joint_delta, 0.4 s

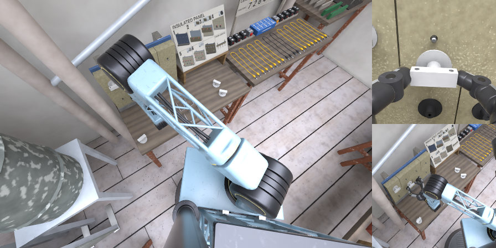R joints -61 64 -8 118 17 -90 97, 560 580 244, 76 65 0, 65 -76 0, 53, tips 0 -40 175, 30 94 176, 0 37 177, -30 95 176. Torso joints 636. Base. Camera 0 212 1015, 41 6 -91, 14 -99 0

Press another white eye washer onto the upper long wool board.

R495467497508504532491485t500521494i500500500m500468489r500501500 B500500500
